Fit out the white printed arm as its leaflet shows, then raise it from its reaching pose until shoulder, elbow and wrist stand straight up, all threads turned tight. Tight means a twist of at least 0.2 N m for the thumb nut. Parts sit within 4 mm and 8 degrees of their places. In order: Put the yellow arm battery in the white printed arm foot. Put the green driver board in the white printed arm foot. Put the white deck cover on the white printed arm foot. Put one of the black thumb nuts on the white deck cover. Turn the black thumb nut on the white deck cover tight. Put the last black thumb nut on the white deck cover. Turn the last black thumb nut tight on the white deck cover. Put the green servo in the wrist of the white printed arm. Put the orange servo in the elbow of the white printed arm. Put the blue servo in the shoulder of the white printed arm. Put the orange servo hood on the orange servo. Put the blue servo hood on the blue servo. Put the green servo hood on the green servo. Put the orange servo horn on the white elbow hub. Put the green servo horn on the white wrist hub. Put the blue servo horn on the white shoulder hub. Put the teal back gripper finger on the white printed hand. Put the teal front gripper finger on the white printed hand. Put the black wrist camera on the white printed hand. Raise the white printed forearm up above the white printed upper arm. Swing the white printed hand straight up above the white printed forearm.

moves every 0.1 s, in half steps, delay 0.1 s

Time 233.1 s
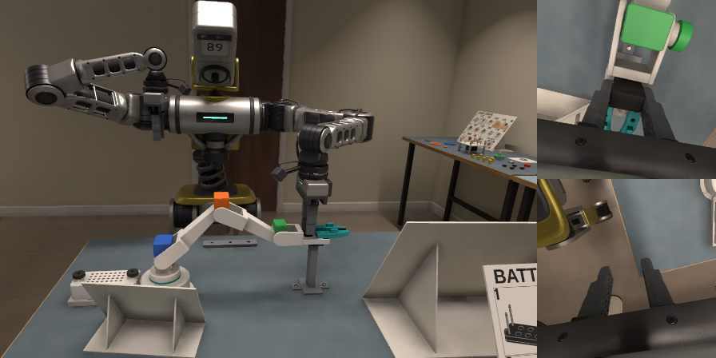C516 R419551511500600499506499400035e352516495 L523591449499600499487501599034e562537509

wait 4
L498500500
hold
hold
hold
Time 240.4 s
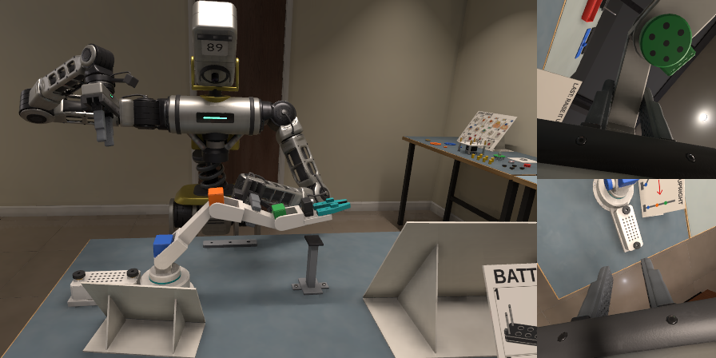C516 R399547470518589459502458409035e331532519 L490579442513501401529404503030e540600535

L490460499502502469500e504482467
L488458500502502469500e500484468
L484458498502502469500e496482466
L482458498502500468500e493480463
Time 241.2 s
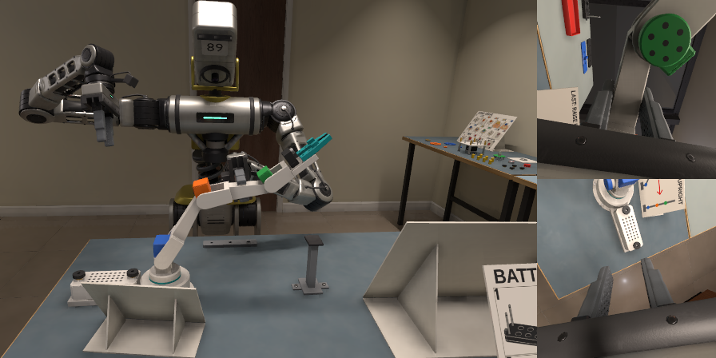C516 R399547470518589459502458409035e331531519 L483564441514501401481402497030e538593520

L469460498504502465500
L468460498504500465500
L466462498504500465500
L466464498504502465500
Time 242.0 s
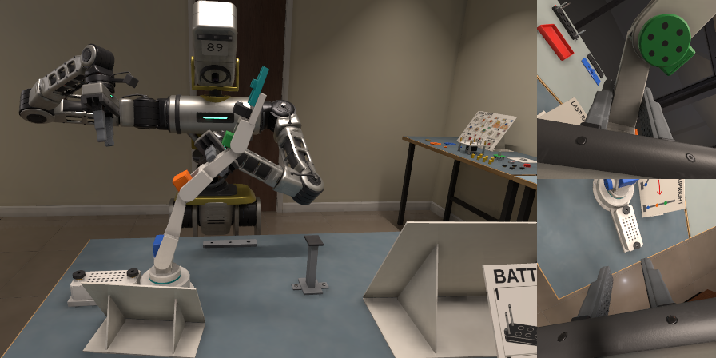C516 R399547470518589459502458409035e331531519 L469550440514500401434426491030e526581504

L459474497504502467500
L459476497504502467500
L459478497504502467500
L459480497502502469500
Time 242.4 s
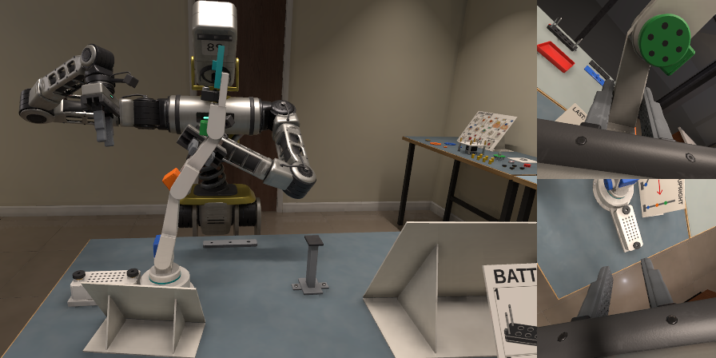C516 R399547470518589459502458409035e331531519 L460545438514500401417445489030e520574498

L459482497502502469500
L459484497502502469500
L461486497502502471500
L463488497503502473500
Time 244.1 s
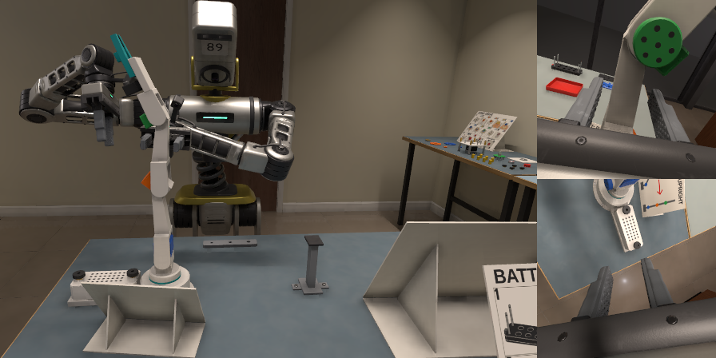C516 R399547470518589459501458409035e331531520 L440541437513498401401493487055e504560491

L498504531
L492500562500504496500
L494484579491518479500
L498466581479528460500
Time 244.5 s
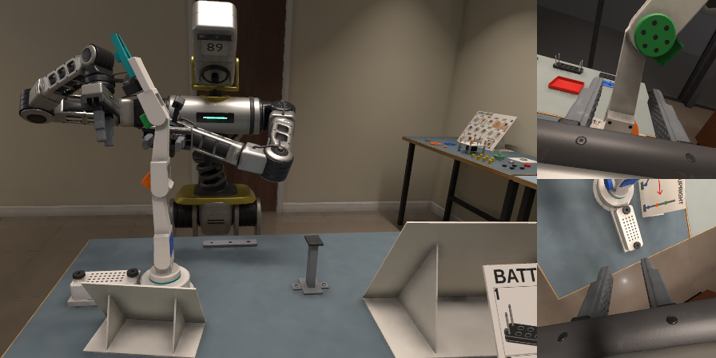C516 R399547470518589459502458409035e331532519 L440541443512498401401495489055e503561492

L498442567466522450500e548440484
L489424544453510449500
L482422504452498456500
L482436470459490465500
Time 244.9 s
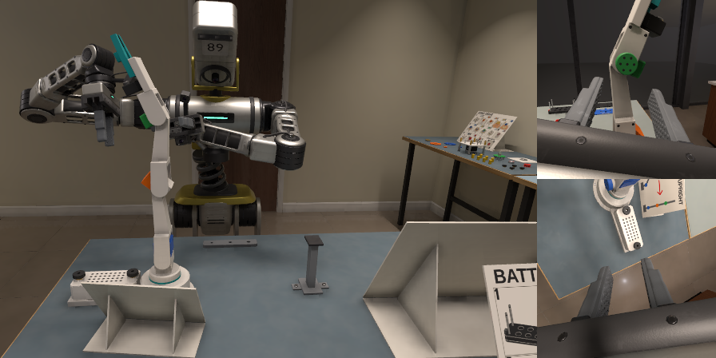C516 R399547470518589459502458409035e331532519 L439530457493474404404527500055e512550489

L489456457477492479500
L493474463491498493500
L499486478
L501496492500500500500
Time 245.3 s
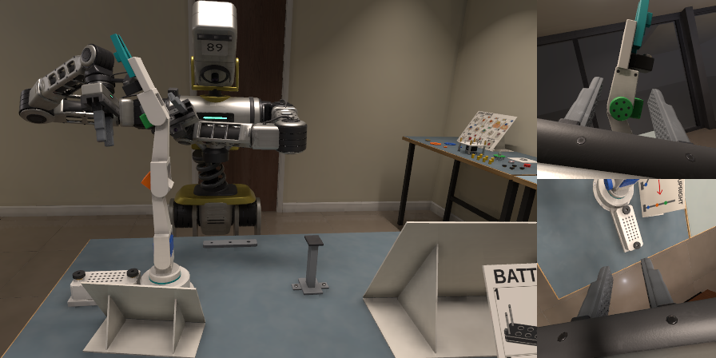C516 R399547470518589459502458409035e331532519 L436520450491456410410541489055e512541488

hold
L500500500
L500498496
L499490478
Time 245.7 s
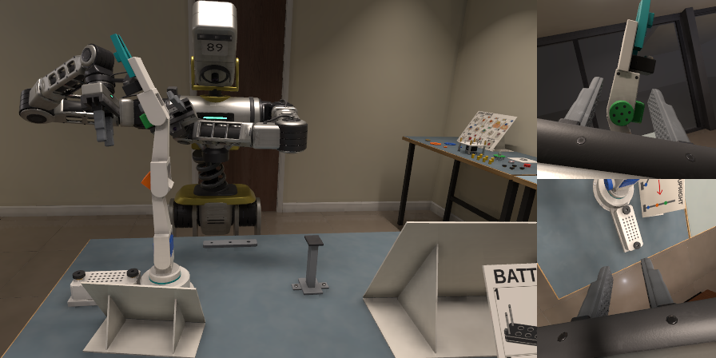C516 R399547470518589459502458409035e331532519 L436519449491456410410541489055e513541488

L497482458
L498482454500498502500
L497486462
L498492480
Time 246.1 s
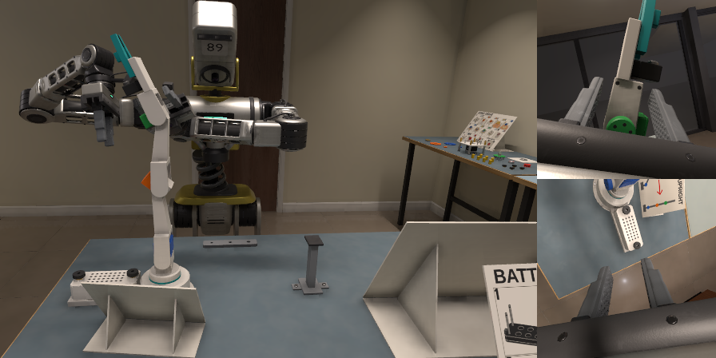C516 R399547470518589459502458409035e331531519 L436516441492456410409540488055e512540488

L499496494
hold
L500500500500500500460
L500500500500500500460
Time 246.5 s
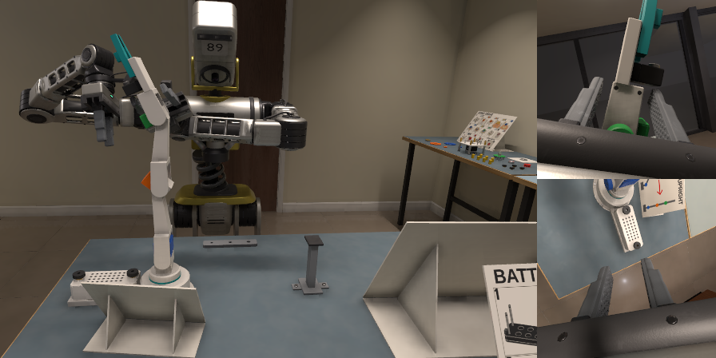C516 R399547470518589459502458409035e331532519 L435515439492456410409540488055e512539488

L500500500500500500460
L500502500502500500490
L500502500502500500490
L500502500500502500490
hold
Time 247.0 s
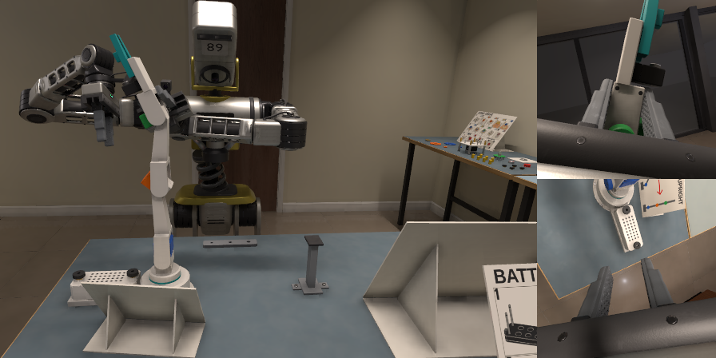C516 R399547470518589459502458409035e331531519 L435515439492457410409540488034e512539488

hold
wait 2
L504500501500500512500
L510498501497500523500
L512498502496500531500
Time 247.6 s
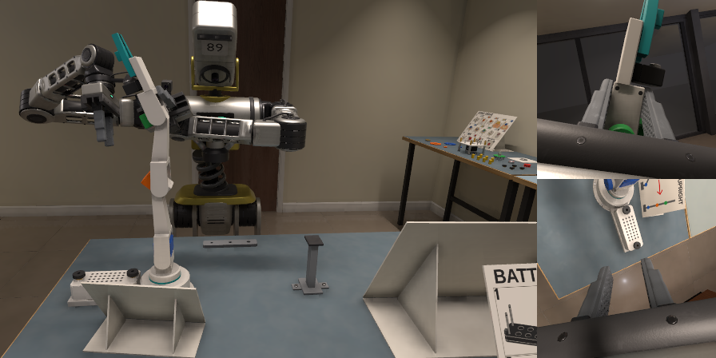C516 R399547470518589459502458409035e331532519 L436515439494456411407536488034e512540488

L512498502496500533500
L512498502496500531500
L512500502498500531500
L512500502496500531500
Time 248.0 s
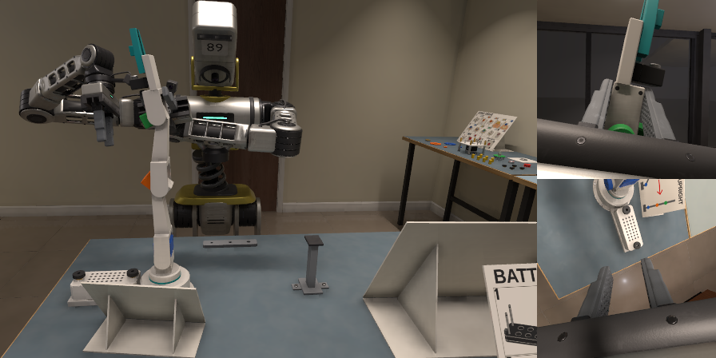C516 R399547470518589459502458409035e331532519 L438514440504453412402515487034e509544488

L512500502496500529500
L508500501499500520500
hold
hold
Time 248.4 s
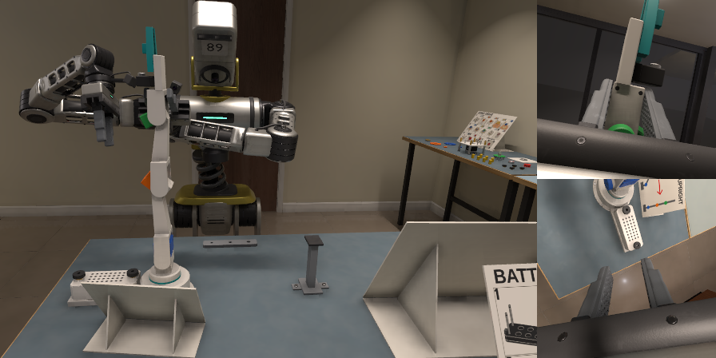C516 R399547470518589459502458409035e331532519 L440514440512453412401499487034e506547488

L500502500500500502521
hold
L500500500
hold
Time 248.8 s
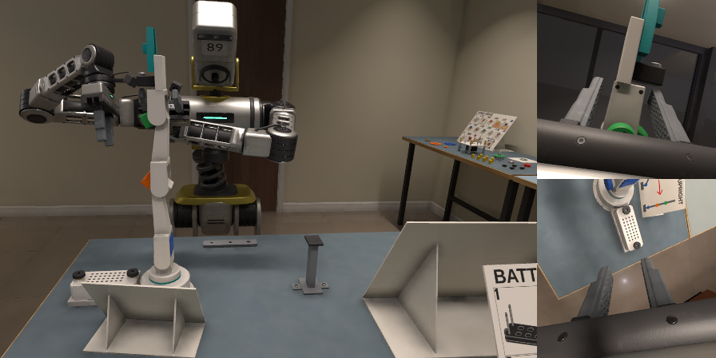C516 R399547470518589459502458409035e331532519 L440514440512453412401499487055e506548488

L500500504
L497510521
L493522541
L489532560496506499500
L489540572492510497500e505542507
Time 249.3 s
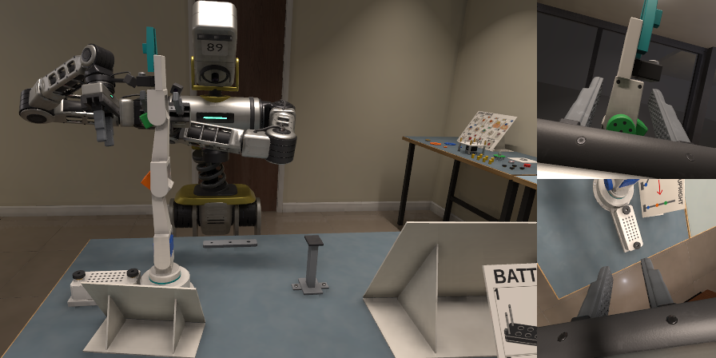C516 R399547470518589459502458409035e331532519 L440516444512453412401498487055e505549488

L491540572496504499500e490564515
L490536566502496500500e470572522
L490526552504492501500e465562523
L494518535504494501500e472548520
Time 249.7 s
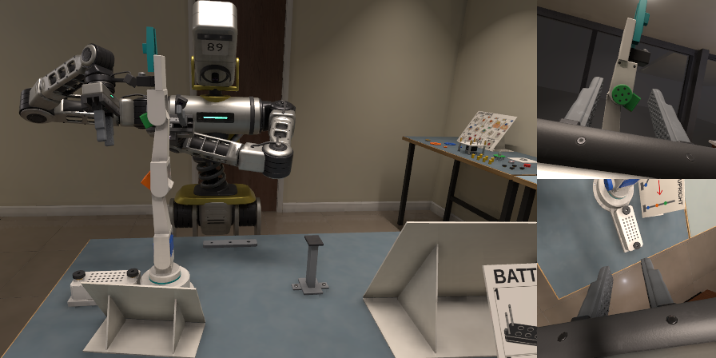C516 R399547470518589459502458409035e331531519 L438524459509451413400499490055e503561491

L498508516502496502500e485526512
hold
hold
hold
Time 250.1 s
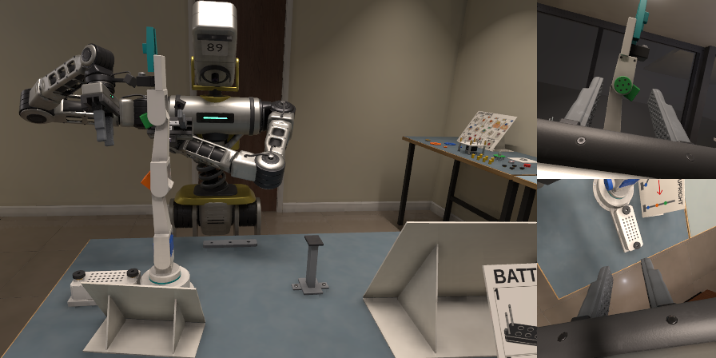C516 R399547470518589459502458409035e331532519 L437527464512453412401499487055e499567494

hold
hold
hold
hold
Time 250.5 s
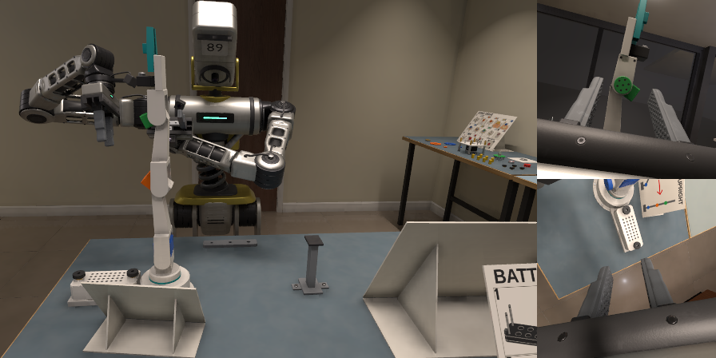C516 R399547470518589459502458409035e331532519 L437527464512453413401499487055e499567494

hold
hold
hold
hold
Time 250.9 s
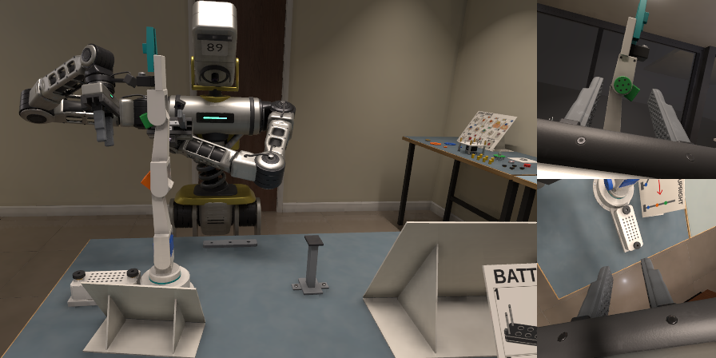C516 R399547470518589459502458409035e331532519 L437527464512453413401499487055e499567494

done
